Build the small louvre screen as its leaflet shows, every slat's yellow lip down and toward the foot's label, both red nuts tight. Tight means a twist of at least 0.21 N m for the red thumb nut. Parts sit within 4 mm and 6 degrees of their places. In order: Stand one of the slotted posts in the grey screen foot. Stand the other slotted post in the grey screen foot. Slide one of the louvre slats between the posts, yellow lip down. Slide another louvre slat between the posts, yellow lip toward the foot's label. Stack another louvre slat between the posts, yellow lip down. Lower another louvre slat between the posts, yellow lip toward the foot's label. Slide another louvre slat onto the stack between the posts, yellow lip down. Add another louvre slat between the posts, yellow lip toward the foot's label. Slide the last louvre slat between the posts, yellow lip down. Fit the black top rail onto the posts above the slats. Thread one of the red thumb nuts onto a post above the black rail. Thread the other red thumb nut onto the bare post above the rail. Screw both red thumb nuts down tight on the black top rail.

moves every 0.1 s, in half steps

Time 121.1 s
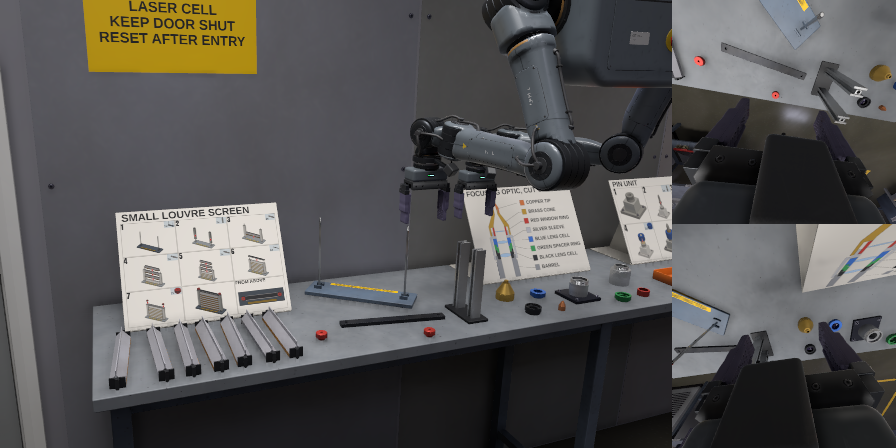C515 R604605668500600500593500537094e684551626 L558593609500600500593500537094e609545535

hold
B497499499
B488498495
B475495491
B463493487
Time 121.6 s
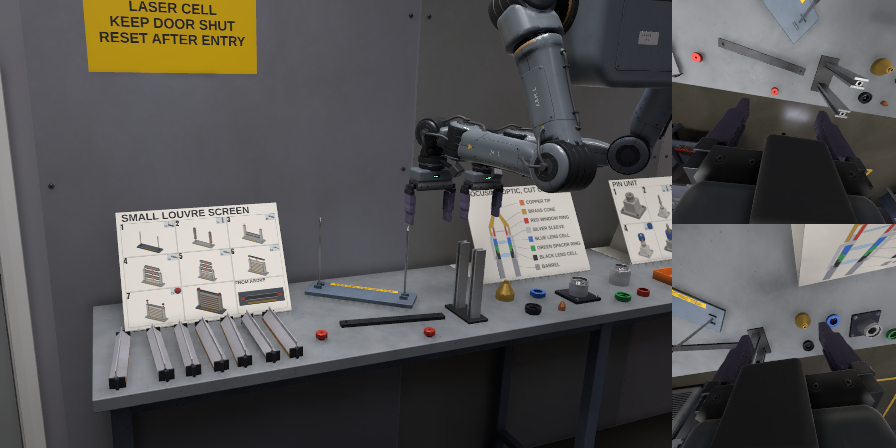C515 R609605663500600500594500535094e687551622 L562593605500600500594500535094e611545531

B453491483
B446490480
B441489479
B439489478
B439489477
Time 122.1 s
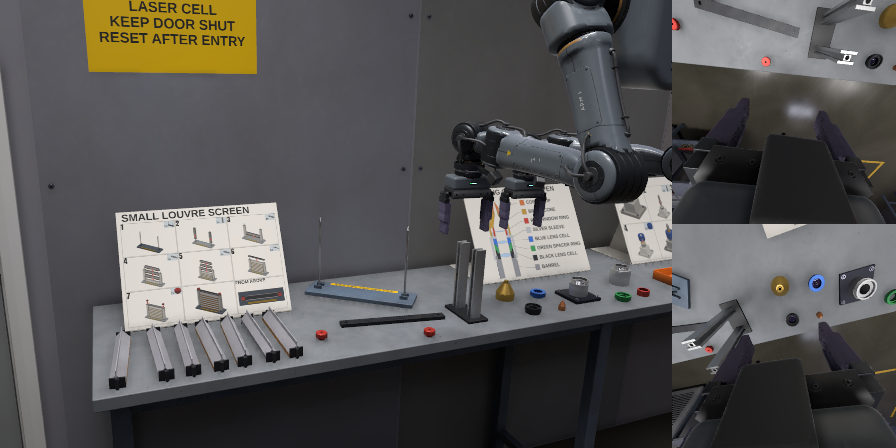C515 R632605639500600500596500527094e705551593 L581593584500600500596500527094e623545508

B441489478
B446490480
B454491483
B464493487
B475495491
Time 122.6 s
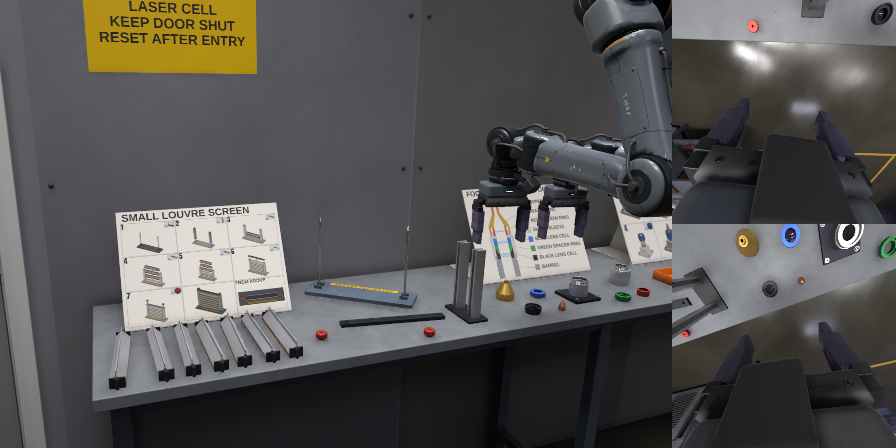C515 R649605617500600500598500521094e720551565 L594594566500600500598500521094e632545487

B486498495
hold
hold
hold
hold
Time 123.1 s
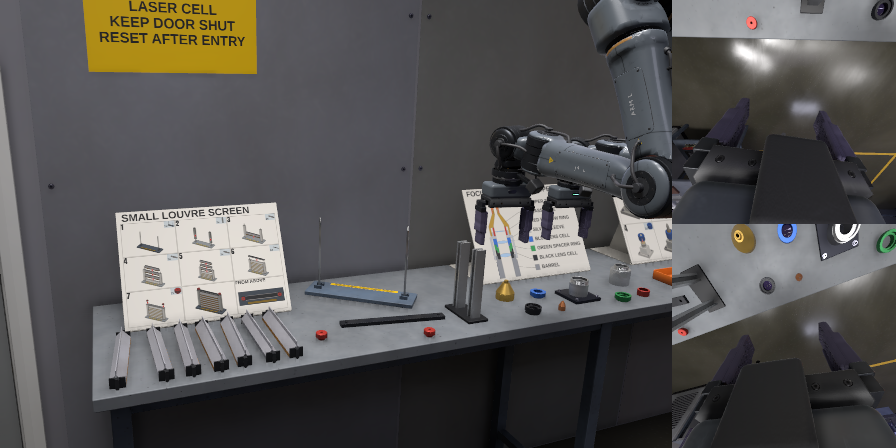C515 R650605616500600500598500521094e722551562 L595593565500600500598500520094e633545484

hold
hold
L501506515503498501464
L501514534507496502500
L501522559510492505500
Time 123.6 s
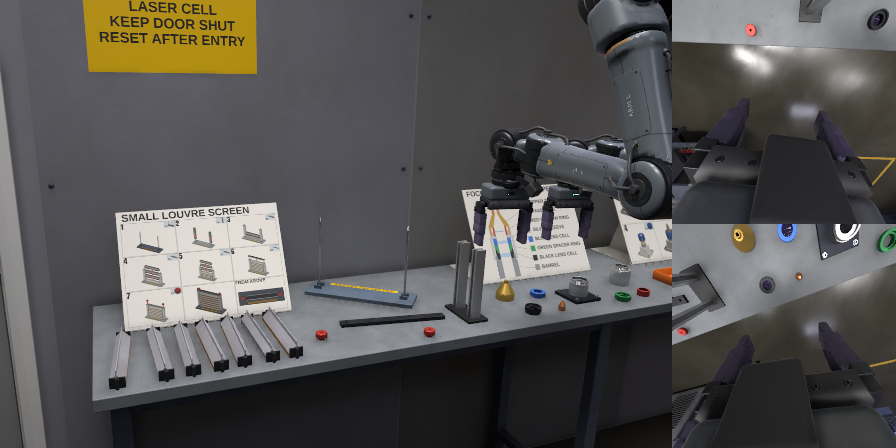C515 R650605616500600500598500521094e722551562 L595595569499600502598500522094e632546486

L501528578515488506500
L501530589518488509500
L505530595520488508500
L505528595523490507500
L506524593526492508500
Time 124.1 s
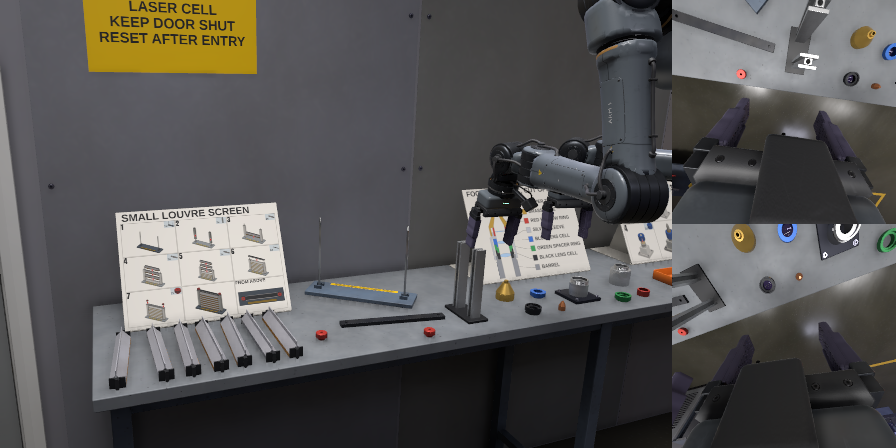C515 R650605616500600500598500521094e722551561 L595603593491598518594502533094e627551497

L508520580525494506500
L502514563523496505500
L506510542516498503500
L503506522510498503500
L499502511
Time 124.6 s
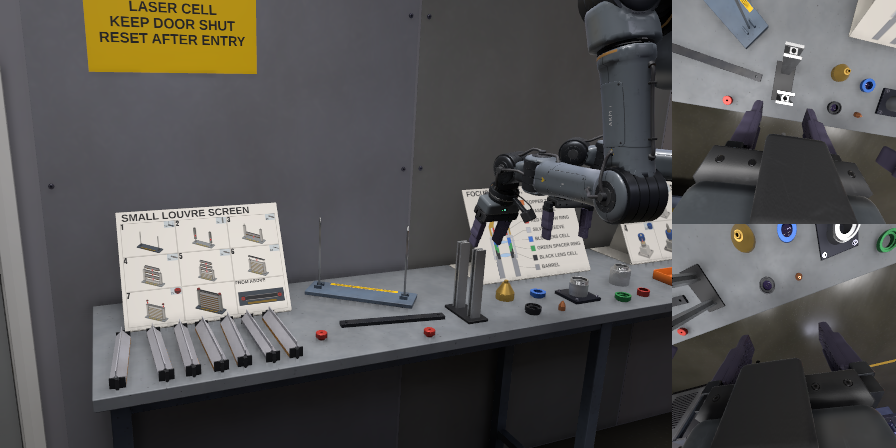C515 R650605616500600500598500521094e722551561 L597607608486593534593501537058e630552503

L499502504502500499500
L501500502
hold
L500500500
hold
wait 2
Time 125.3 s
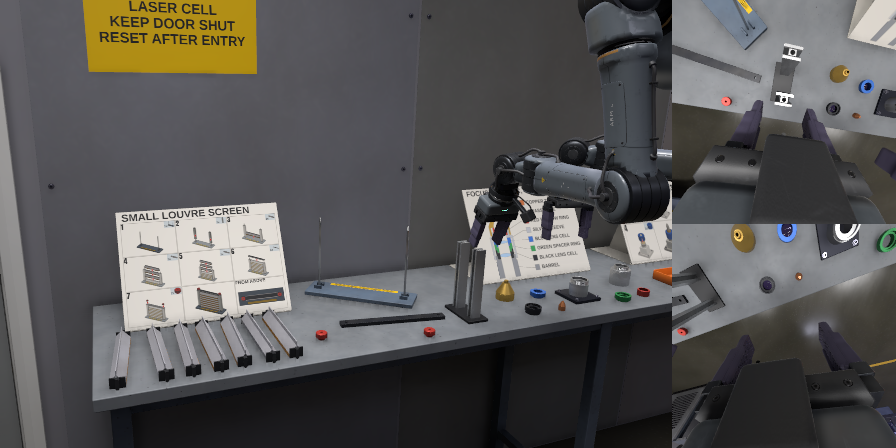C515 R650605616500600500598500521094e722551561 L597607608486593535593500537058e631552503

L497514505
L493530511
L493542517
L493548517
L491550518
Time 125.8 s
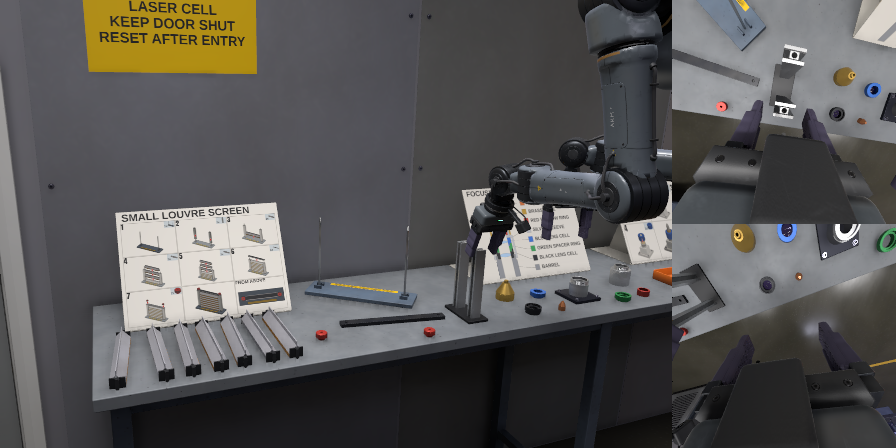C515 R650605616500600500598500521094e722551561 L596614611486593534593500537058e633553508

L493548517
L494536515
L497524510
hold
L500504500
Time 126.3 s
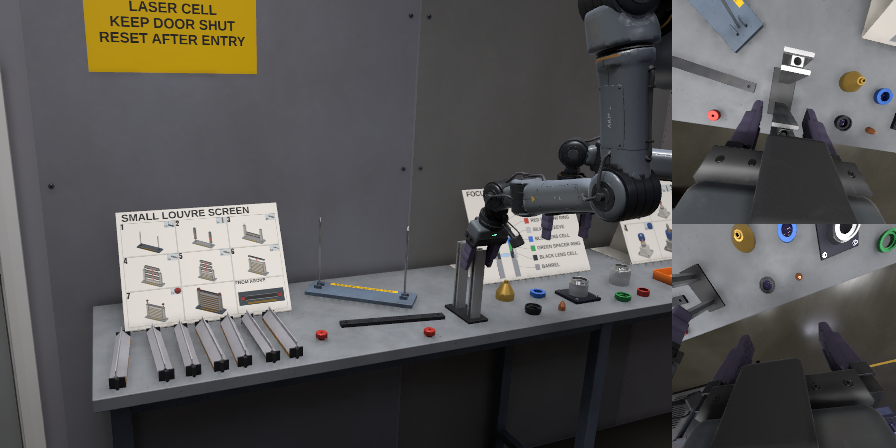C515 R650605616500600500598500521094e722551561 L594624615486593535593500537058e633554513

hold
hold
L500500500500500500460
L500500500500500500460
L500500500500500500460
hold
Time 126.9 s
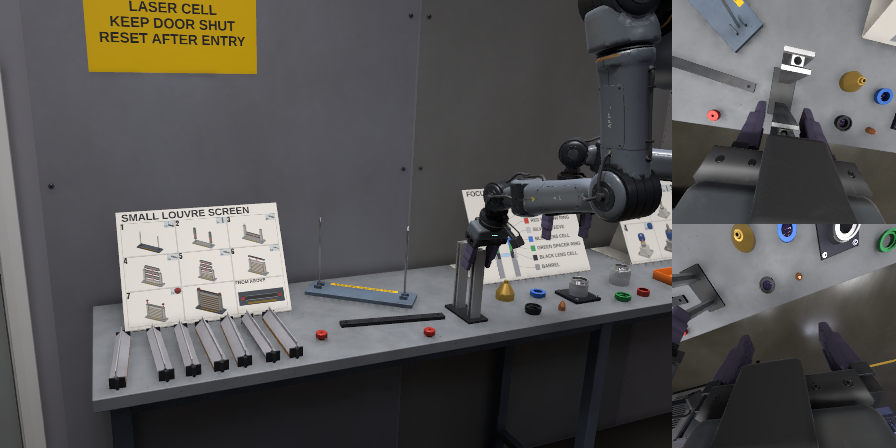C515 R650605616500600500598500521094e722551561 L594624615486593535593500537049e633554513

L500498500500500500466
hold
L500496500
L500482500
L499462498501498502500
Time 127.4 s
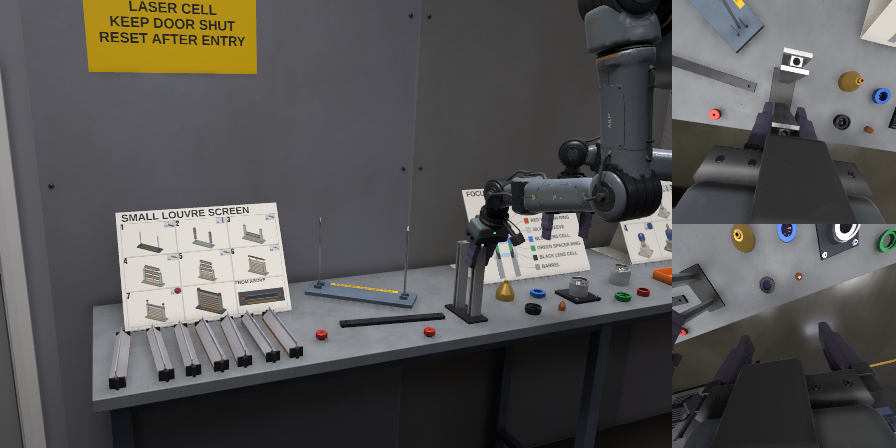C515 R650605616500600500598500521094e722551561 L594622615486593535593500537032e633554513

L499436498499496504500
L501414497497494505500
L497402497496492506500
L494400500496494506500
L489400504
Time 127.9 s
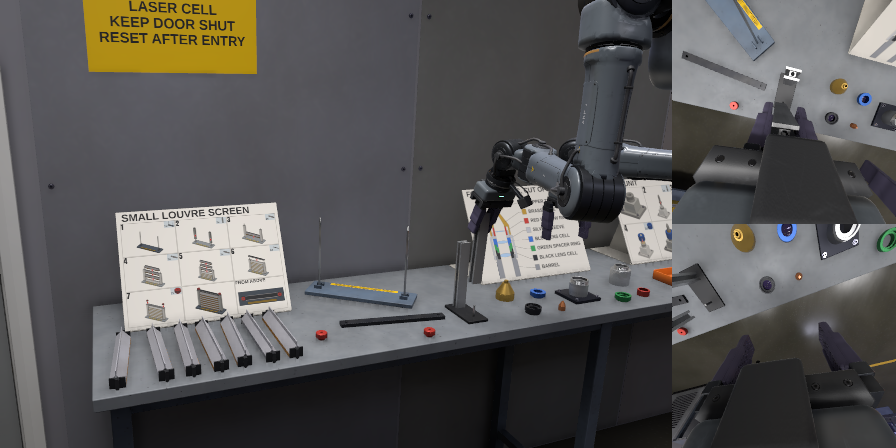C515 R650605616500600500598500521094e722551561 L594597614480593532591505542032e615553509

L480402509499502503500
L467408515500508500500
L453414524500514500500
L442426534502520499500
L431440540502528499500
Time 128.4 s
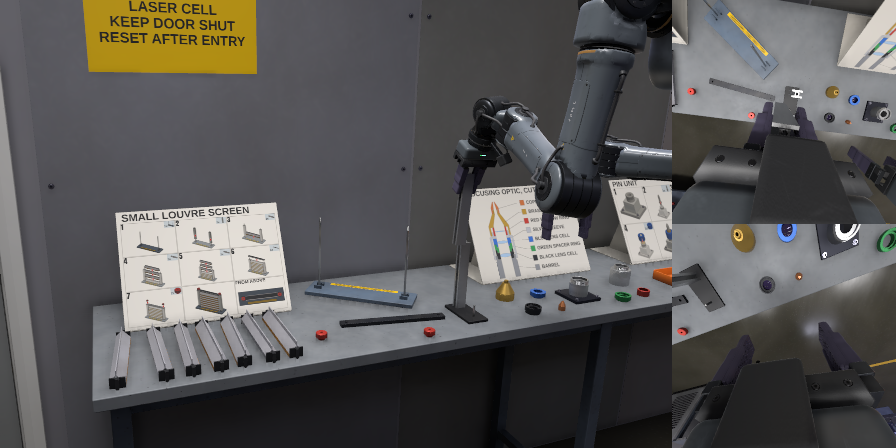C515 R650605616500600500598500521094e722551561 L582575620485593534595505530032e609554518

L428458543501532497500
L427468546501534497500
L431474547501536497500
L438478547501536497500
L444480546501536497500
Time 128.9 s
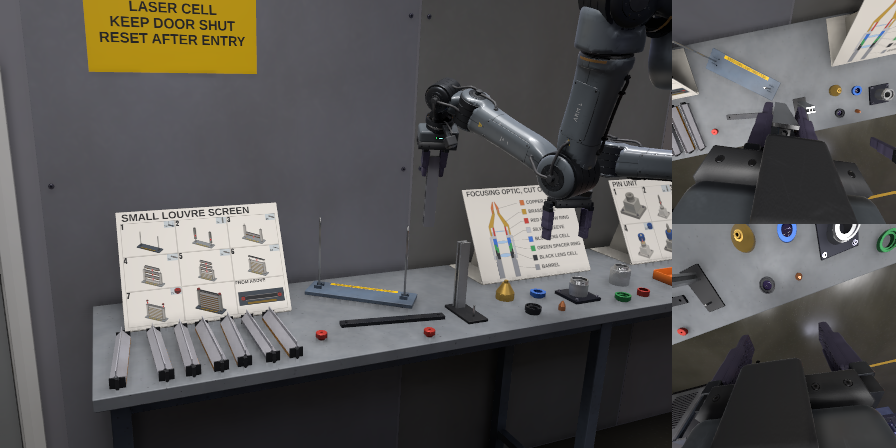C515 R650605616500600500598500521094e722551562 L565568631499593538600502500032e619551547

L450478545499534498500
L456480538500530500500
L464484531500526500500
L477490520500518500500
L487492513498508501500
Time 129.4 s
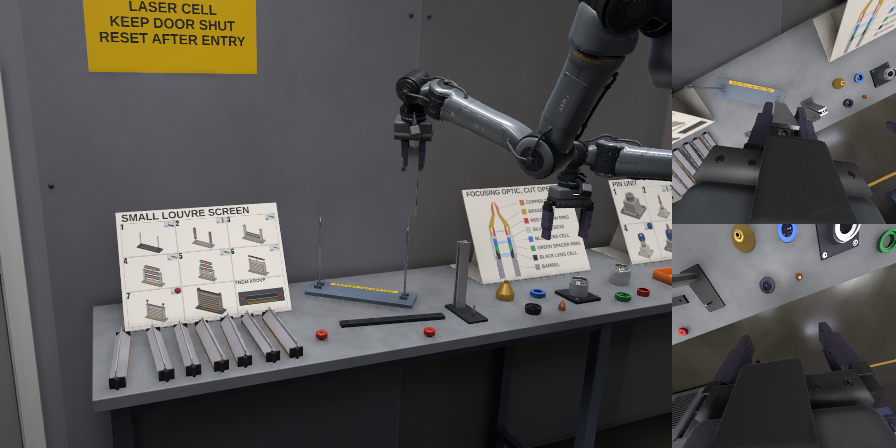C515 R650605616500600500598500521094e722551561 L555563641510593536596500473032e613543564

L493496504498504501500
L495496504
L498498501
hold
hold
hold
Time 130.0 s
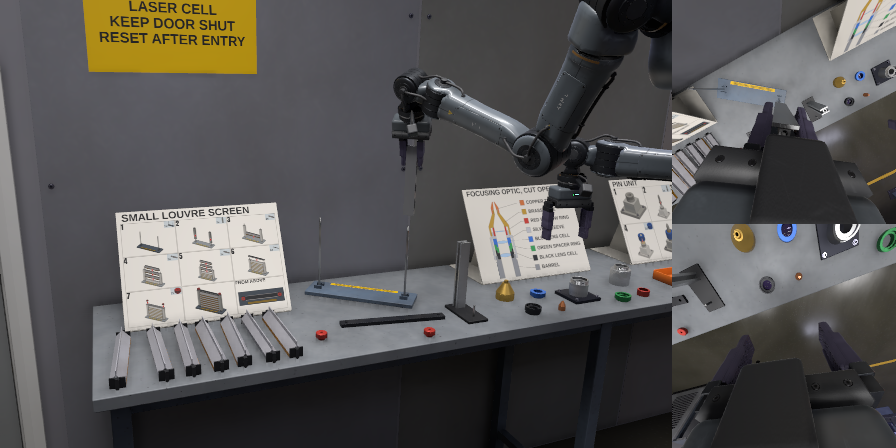C515 R650605616500600500598500521094e722551561 L553563642510593535596500472032e611542565

hold
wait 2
L500516500
L500532500
L502536499
L500530500
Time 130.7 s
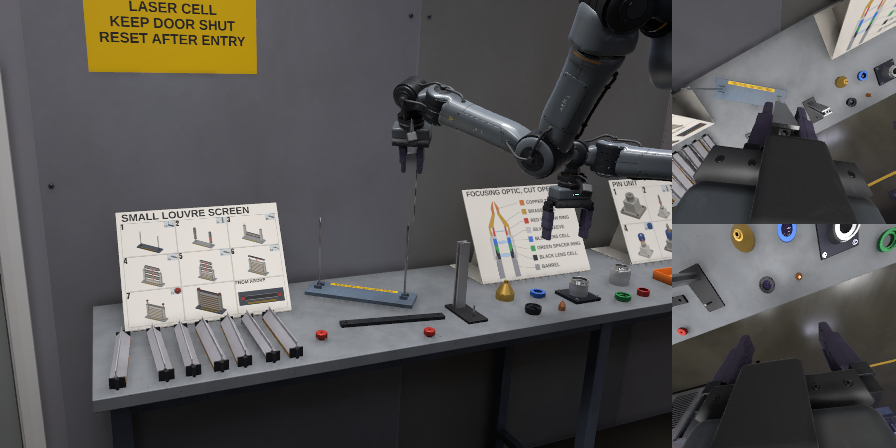C515 R650605616500600500598500521094e722551561 L554569642510593535596500471032e613542564

L498526501
L500526500
L500542500
L500560500
L500572500
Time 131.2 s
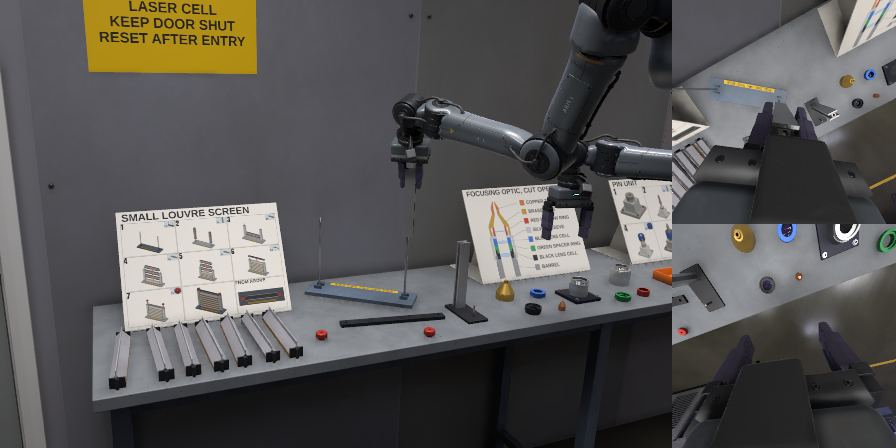C515 R650605616500600500598500521094e722551561 L554580642511593535596500471032e615543564

L500578500
L500582500
L500582500
L500582500
L500582500e496496508
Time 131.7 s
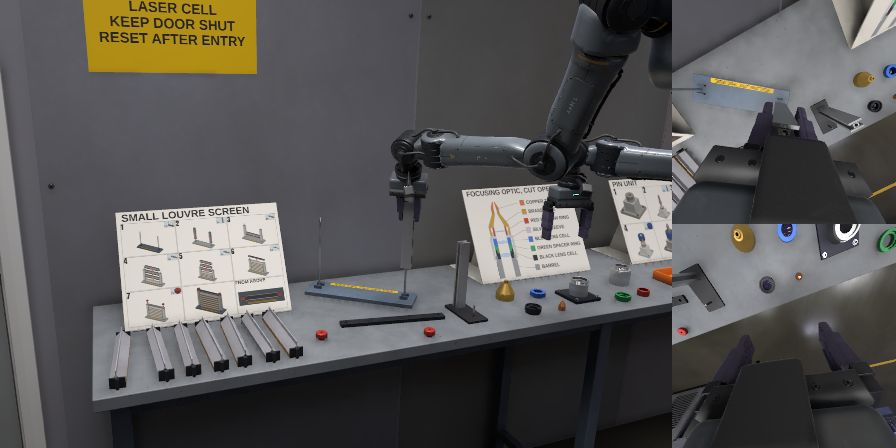C515 R650605616500600500598500521094e722551561 L554600642511593535596500471032e616543563

L500578500
L500572500
L500556500
L500538500
L500524500
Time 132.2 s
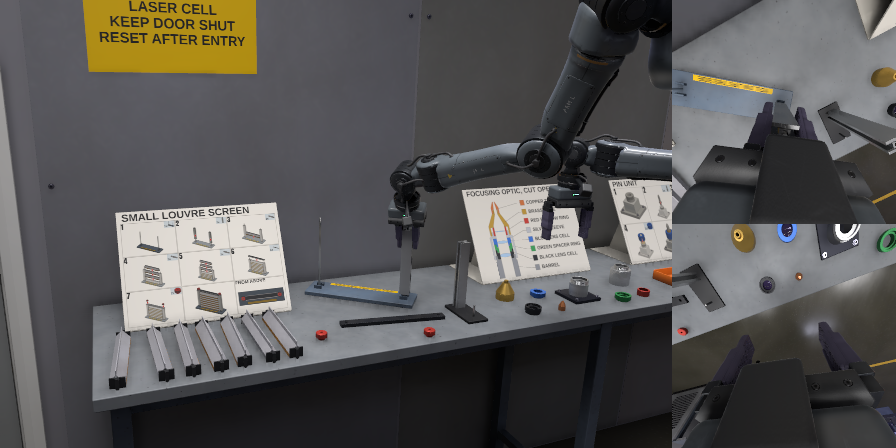C515 R650605616500600500598500521094e722551561 L554621642510593535596500472032e613542565

L500518500
L500510500
hold
hold
L502502499500500500526
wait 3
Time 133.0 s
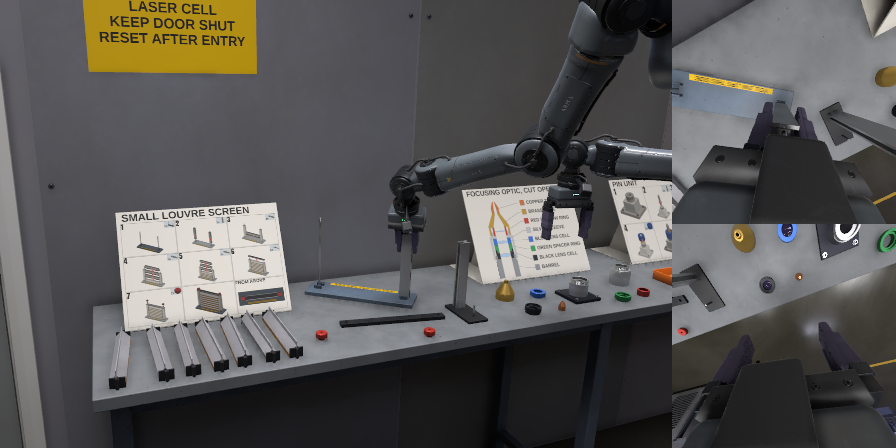C515 R650605616500600500598500521094e722551561 L553623642510593535596500472032e612542565

hold
hold
hold
hold
R510500503 L498492494
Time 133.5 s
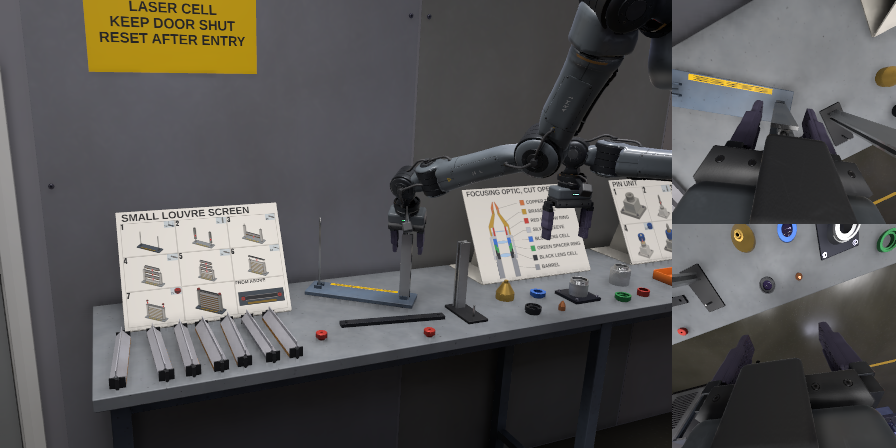C515 R650605616500600500598500521094e722551561 L554623642510593535596500472058e612542565

R527498506502502499500 L497476484
R553496507506502500500 L496460463495498504500
R580492511509504501500 L498448439489494506500
R597492513508504499500 L518446428485490507500
R601492516510504499500 L551456432483486506500
